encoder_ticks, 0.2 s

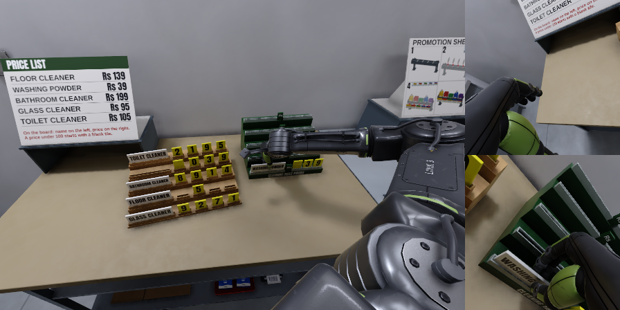R joints 95 82 -114 113 39 -66 74, 445 -478 72, -3 -19 -98, 87 -48 7, 9, tips 15 34 124, 24 57 125, 7 57 126, -10 43 55, -22 42 50. L joints 97 63 -61 115 79 -97 48, 450 275 335, 0 0 -100, -100 0 0, 96, tips 15 12 123, 21 -106 124, 4 -106 125, -13 -107 122, -28 -104 102. Torso joints 411. Base. Head -36 40. Camera 91 -51 570, 62 -45 -64, -59 -81 0
3133,2984,756,3332,2488,1298,2886,9,15,34,124,24,57,125,7,57,126,-10,43,55,-22,42,50,3149,2764,1359,3358,2946,940,2594,96,15,12,123,21,-106,124,4,-106,125,-13,-107,122,-28,-104,102,411,0,0,2048,1641,2503

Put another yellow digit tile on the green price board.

3153,2974,782,3348,2518,1254,2866,13,15,34,124,24,61,125,7,61,126,-10,41,59,-22,40,53,3149,2764,1359,3357,2945,940,2594,96,15,12,123,21,-106,124,4,-106,125,-13,-107,122,-28,-104,102,411,0,0,2048,1641,2503
